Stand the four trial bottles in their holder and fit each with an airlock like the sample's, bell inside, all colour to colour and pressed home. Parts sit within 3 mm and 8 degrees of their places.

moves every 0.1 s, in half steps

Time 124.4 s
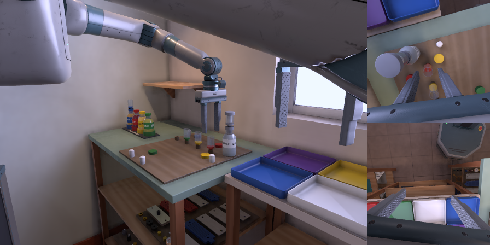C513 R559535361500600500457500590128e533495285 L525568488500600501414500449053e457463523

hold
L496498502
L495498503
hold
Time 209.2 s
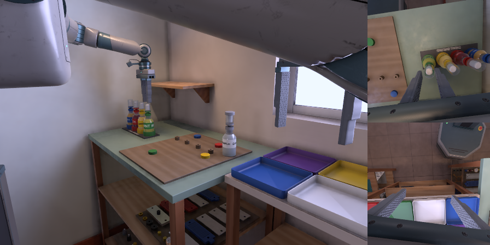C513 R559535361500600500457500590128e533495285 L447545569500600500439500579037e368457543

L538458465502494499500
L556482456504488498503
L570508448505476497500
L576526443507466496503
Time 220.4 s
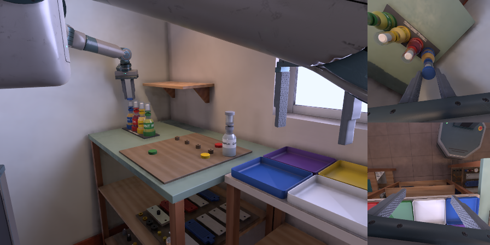C513 R559535361500600500457500590128e533495285 L413547613501598520400500506038e356460539

L498508496
L498508496
hold
hold
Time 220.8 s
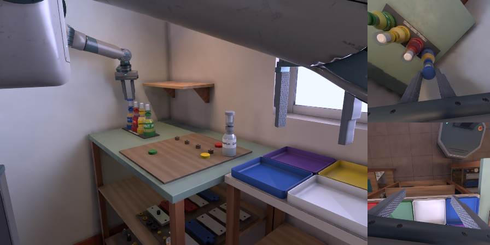C513 R559535361500600500457500590128e533495285 L413548613501598520400500506038e356460539

L498498496
L498496496
L499492498
L499490498
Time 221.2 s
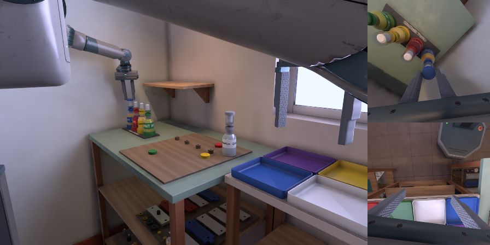C513 R559535361500600500457500590128e533495285 L413548613501598520400500506038e356460539

hold
hold
hold
hold
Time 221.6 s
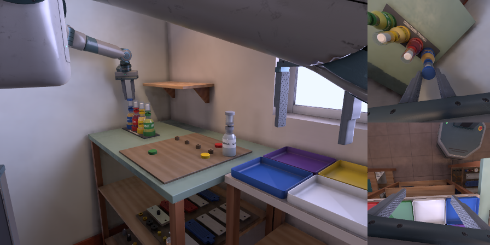C513 R559535361500600500457500590128e533495285 L413547613501598520400500506038e356460539

hold
L500498496
L500500496
L502500495
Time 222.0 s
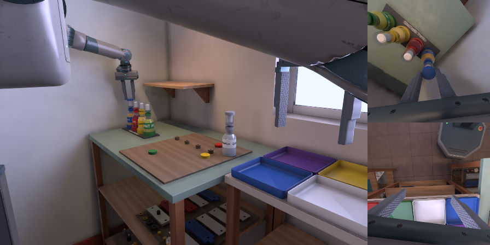C513 R559535361500600500457500590128e533495285 L413548613501598520400500506038e356460539

L500498496500500500517
hold
hold
hold
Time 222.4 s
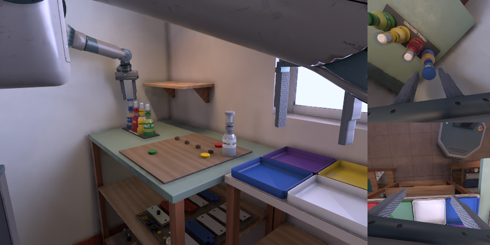C513 R559535361500600500457500590128e533495285 L413548613501598520400500506055e356460539

hold
hold
hold
hold
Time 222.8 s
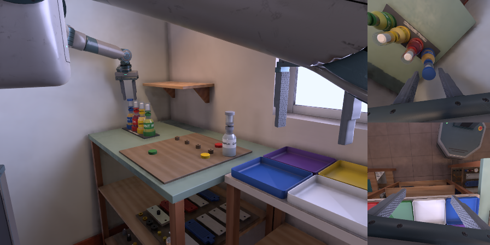C513 R559535361500600500457500590128e533495285 L413548613501598519400500506055e356460539

hold
hold
hold
L501466490
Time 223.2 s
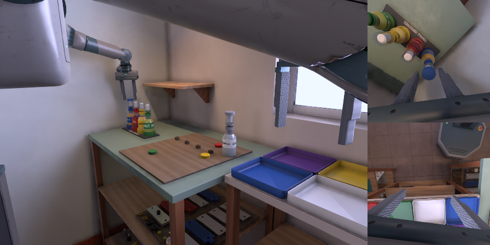C513 R559535361500600500457500590128e533495285 L413548613501598519400500506055e356460539

L507438480
L518428454
L530438426
L544462401498504501500
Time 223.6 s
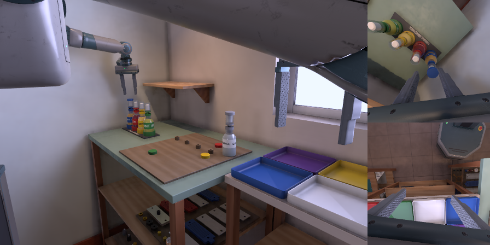C513 R559535361500600500457500590128e533495285 L416538605501598520400500506055e352459538

L557484384496508500500
L567502372494510501500
L573512367492510502500
L577518366492510502500
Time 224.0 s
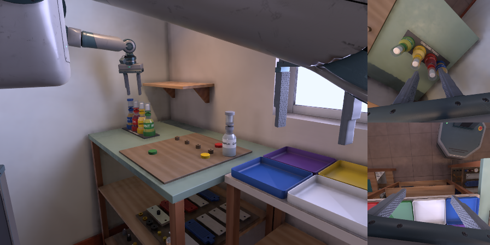C513 R559535361500600500457500590128e533495285 L426538589501598518401499511055e350459537

L581520369494508501500
L582520375493508499500
L583520381493508499505
Re501500502 L588520390493508499500e574500523
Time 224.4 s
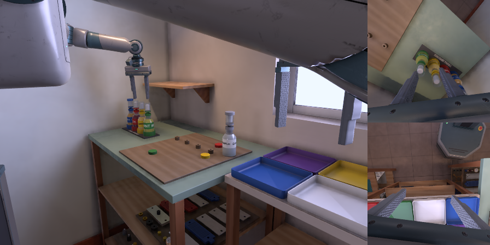C513 R559535361500600500457500590128e533495285 L439541569501599515401499515060e356459539

L593522395494508501497
L595520395494508501500
L600520395494508501500
L606522399494508501500
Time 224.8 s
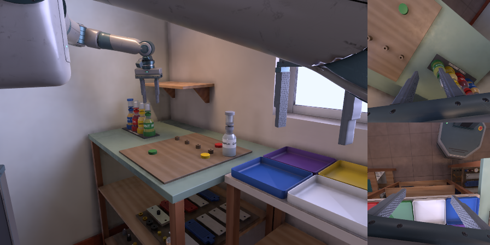C513 R559535361500600500457500590128e533495285 L457545550501599511402499520057e370460543

L615522405494508501500
L621522409494508501500e638506511
L624522410494508501500e643506504
L624522414495508498500e641508496
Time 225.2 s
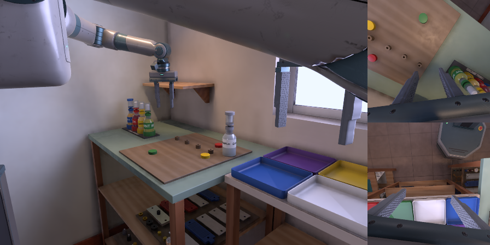C513 R559535361500600500457500590128e533495285 L474549538500600508403498524057e392461545

L623524421495508498504e644512488
L624522427495508498500
L626520431496508500497
L630520433496508500500
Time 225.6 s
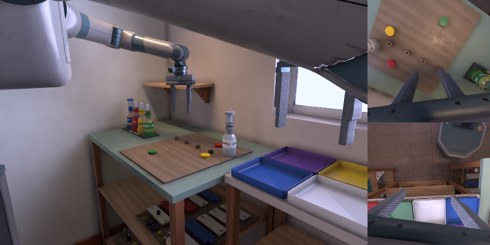C513 R559535361500600500457500590128e533495285 L497553524500600505404499529058e414463543

L634524436496508500500
L632526441496508500500
L631530447495510498500
L624542455495510498500e622536436
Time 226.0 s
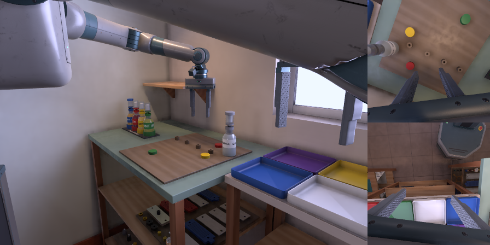C513 R559535361500600500457500590128e533495285 L518558515500600502406499533058e436467535

L612562464e615544430
L595588473497504499500e602554428
L573608479499502498500
L548610487
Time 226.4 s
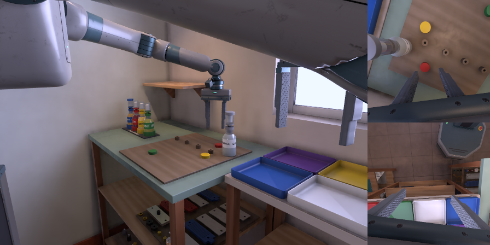C513 R559535361500600500457500590128e533495285 L534572511499600500407499535058e453475525

L525598496
L509564500
L501534502
hold
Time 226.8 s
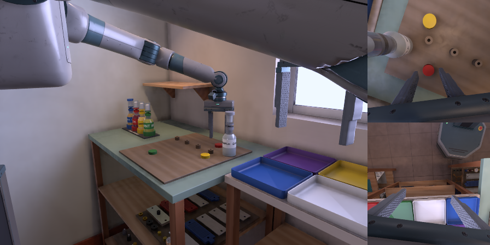C513 R559535361500600500457500590128e533495285 L536582510500600500407500536058e458483519

hold
hold
hold
hold
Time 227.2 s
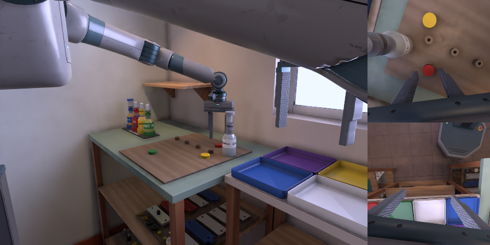C513 R559535361500600500457500590128e533495285 L536583510500600500407500536058e457483519

hold
L496498502
hold
L496500502
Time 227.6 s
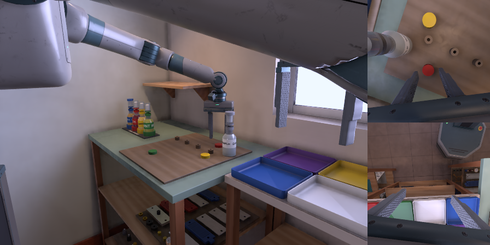C513 R559535361500600500457500590128e533495285 L536583511500600500407500536058e457483520

hold
hold
hold
L497516499
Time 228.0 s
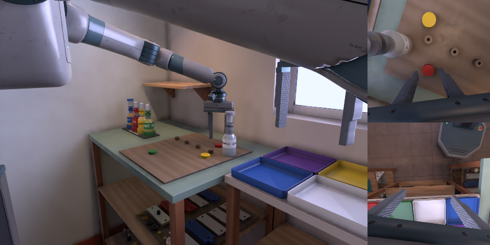C513 R559535361500600500457500590128e533495285 L536583511500600500407500536058e457483520

L497534499
L499546498
L502544499
L502530499
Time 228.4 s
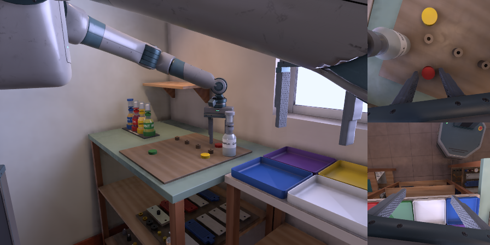C513 R559535361500600500457500590128e533495285 L536590511500600500407500536058e458487517

L500516500
hold
hold
hold
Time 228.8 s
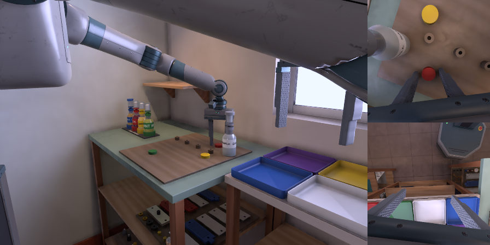C513 R559535361500600500457500590128e533495285 L537592511500600500407500536058e459489516

L497498499500500500477
hold
hold
hold
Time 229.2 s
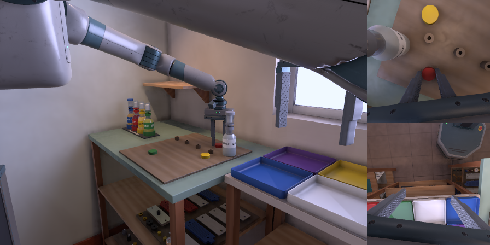C513 R559535361500600500457500590128e533495285 L537592510500600500407500536038e459489516

hold
hold
L496466500
L492434502e494460519
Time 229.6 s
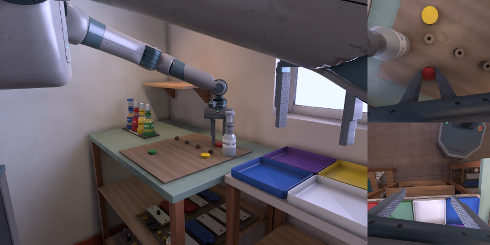C513 R559535361500600500457500590128e533495285 L537590510500600500407500536038e459488517

L489404506e489440529
L485392510
L476388518
L466390525
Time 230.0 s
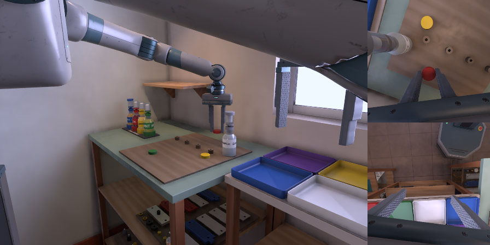C513 R559535361500600500457500590128e533495285 L534573512500600501407500536038e455478523

L454396537
L444404544
L435412552498504501500e434450545
L425422555498508501500e431454545
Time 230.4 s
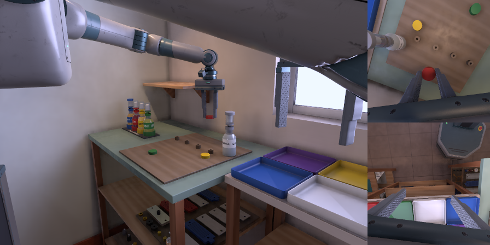C513 R559535361500600500457500590128e533495285 L526558520501600500407500537038e445469531

L410434565500516500500e414462547
L400446575500522500500e402466547
L392458582501524502500
L390470583499522503500
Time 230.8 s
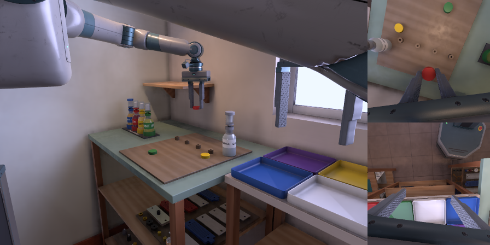C513 R559535361500600500457500590128e533495285 L510549532501600501412500547038e429463539

L387476580499518503500
L385476581498516501500
L384476584500516500500
L381478588500516500500
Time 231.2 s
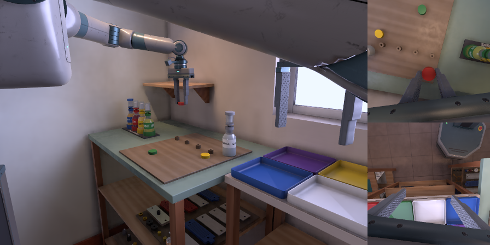C513 R559535361500600500457500590128e533495285 L492546545501600500417500555038e410461544

L381482588501516502500e395488512
L381486590501516502500e404490507
L384488588501516502500e408494502
L386486587500516500500e411494501
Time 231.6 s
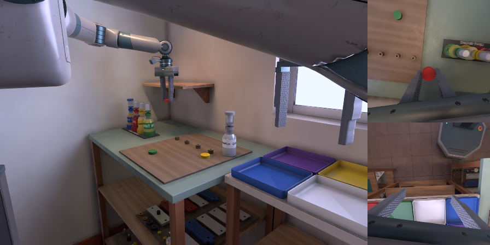C513 R559535361500600500457500590128e533495285 L473544560500600500422500563038e392460545

L387484589500516500500
L385482590500516500500
L385482590501516502500
L386484587501518502500
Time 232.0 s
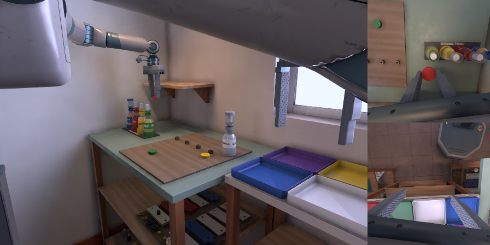C513 R559535361500600500457500590128e533495285 L455541575501600500428500570038e378459545

L388488586501524502500
L389494586501526502500
L388500586500522500500
L388506586
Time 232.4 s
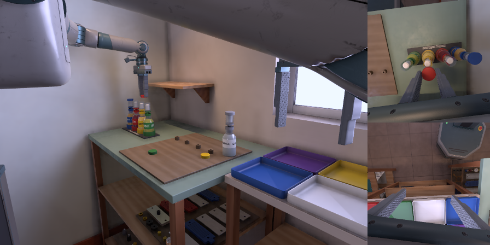C513 R559535361500600500457500590128e533495285 L437541589500600499438501578038e368459543

L403514576502506499500
L422518561503502501500
L451514536
hold
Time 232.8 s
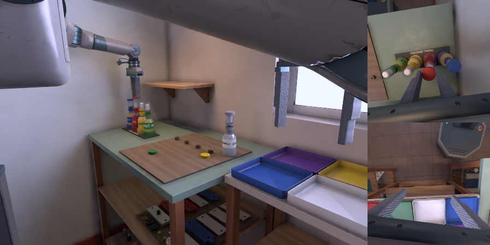C513 R558535361500600500457500590128e533495285 L426544599500600500439501579038e364460542

hold
hold
hold
hold
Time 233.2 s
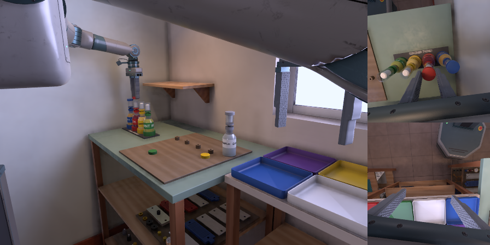C513 R559535361500600500457500590128e533495285 L425544599500600500439500579038e364460542

hold
hold
L502496495
hold
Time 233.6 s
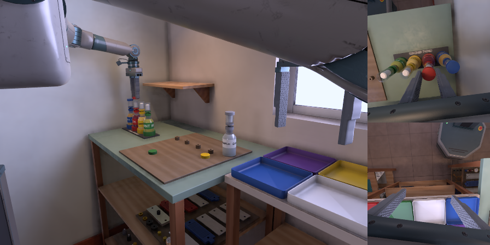C513 R559535361500600500457500590128e533495285 L425544599500600500439500579038e364460542

hold
hold
hold
L496500497
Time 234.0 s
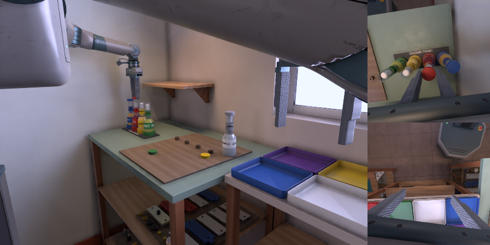C513 R559535361500600500457500590128e533495285 L425544599500600500439500579038e364460542

L494504497
L494506497
L494508497
hold
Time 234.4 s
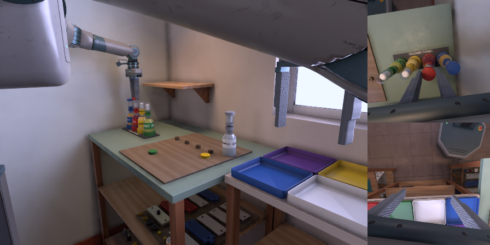C513 R559535361500600500457500590128e533495285 L424545599500600500439500579038e363460542

hold
hold
hold
hold
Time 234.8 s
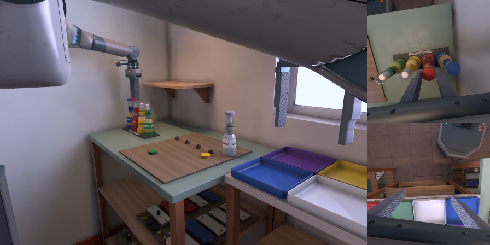C513 R559535361500600500457500590128e533495285 L424546599500600500439500579038e363461542

hold
L498500496
L498504496
L498504496
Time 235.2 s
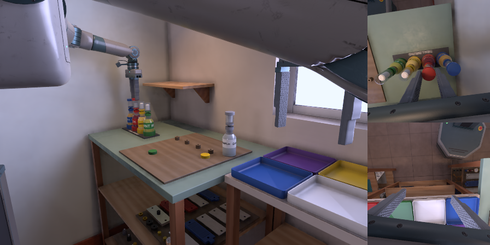C513 R559535361500600500457500590128e533495285 L424546599500600500439500579038e363461542

L498502496
hold
hold
L500498496
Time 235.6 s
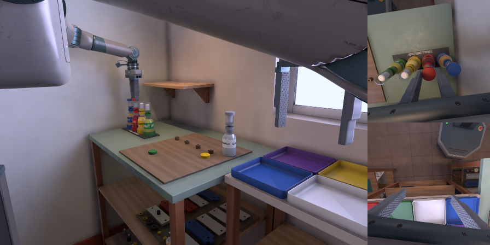C513 R559535361500600500457500590128e533495285 L424546599500600500439500579038e363461542

hold
hold
L500500496
hold
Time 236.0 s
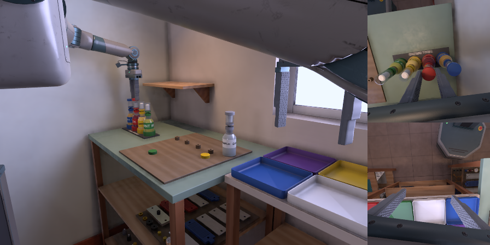C513 R559535361500600500457500590128e533495285 L424546599500600500439500579038e363461542

hold
hold
L499494498
L499490498
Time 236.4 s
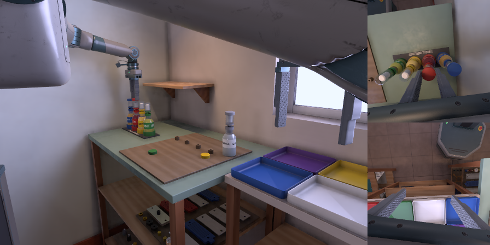C513 R559535361500600500457500590128e533495285 L424546599500600500439500579038e363461542

hold
L501492497
L501494497
hold
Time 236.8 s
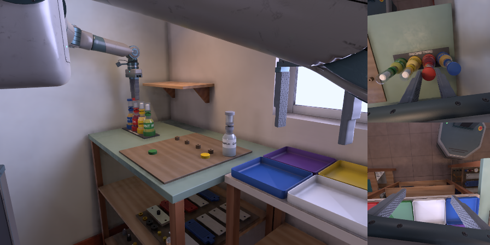C513 R559535361500600500457500590128e533495285 L425546599500600500439500579038e363461542

hold
hold
L499498498
L499500498
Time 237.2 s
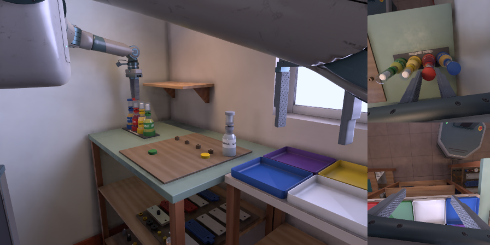C513 R559535361500600500457500590128e533495285 L425546599500600500439500579038e363461542

hold
hold
hold
hold
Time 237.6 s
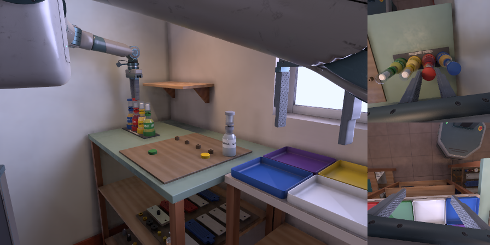C513 R559535361500600500457500590128e533495285 L425546599500600500439500579038e364461542

hold
L499498498
L497502499
L497506499
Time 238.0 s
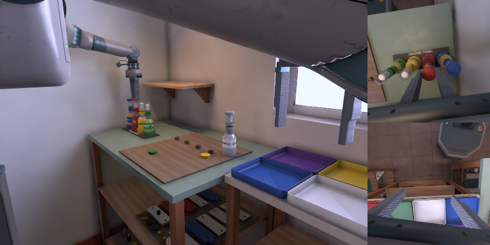C513 R559535361500600500457500590128e533495285 L424546599500600500439500579038e364461542

hold
hold
hold
hold
